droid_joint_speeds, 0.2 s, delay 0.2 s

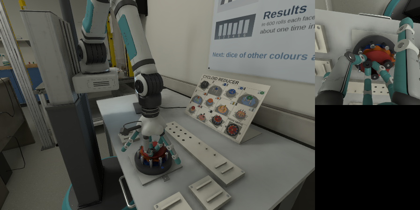R joints 65 38 117 0 25 -119, 254 -410 83, 0 0 -100, 58 81 0, 18, tips 0 -17 146, 102 -33 138, 10 13 146, -10 14 146, -103 -34 137. Torso joints 671. Base. Camera 162 -835 436, 25 90 -37, 96 -28 -3

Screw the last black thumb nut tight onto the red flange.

[0.01, -0.01, 0.02, 0.02, -0.03, 1.91, 0.98, 0.000, 0.000, 0.000, -0.019, 0.005, 0.014, 0.000, 0.000, 0.000, 0.000, 0.000, 0.000, 0.023, 0.006, 0.011, 0.000, 0.000, 0.000, 0.00]
